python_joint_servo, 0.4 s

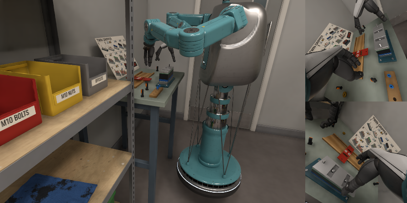R joints 98 16 -102 130 54 -101 123, 374 -40 1000, 0 -2 -100, 99 -16 0, 96, tips 15 -12 123, 22 106 124, 5 93 125. L joints 68 50 -62 112 81 -66 -10, 455 147 1004, 0 2 -100, -42 91 2, 21, tips 15 -29 125, 23 -64 126, 6 -65 126. Torso joints 342. Base. Camera 294 1220 1210, 11 -92 -37, -99 -13 3
right.servo_j([1.714, 0.279, -1.787, 2.262, 0.939, -1.758, 2.138])
right.gripper.move(0.096)
right.move_thumb(0.015, -0.012, 0.123)
right.move_index(0.022, 0.106, 0.124)
right.move_middle(0.005, 0.093, 0.125)
left.servo_j([1.178, 0.879, -1.087, 1.958, 1.416, -1.147, -0.173])
left.gripper.move(0.021)
left.move_thumb(0.015, -0.029, 0.125)
left.move_index(0.023, -0.064, 0.126)
left.move_middle(0.006, -0.065, 0.126)
torso.move(0.342)
base.move(0.000, 0.000, 0.000)

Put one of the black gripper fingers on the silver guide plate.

right.gripper.move(0.071)
right.move_index(0.016, 0.106, 0.124)
right.move_middle(0.006, 0.043, 0.079)
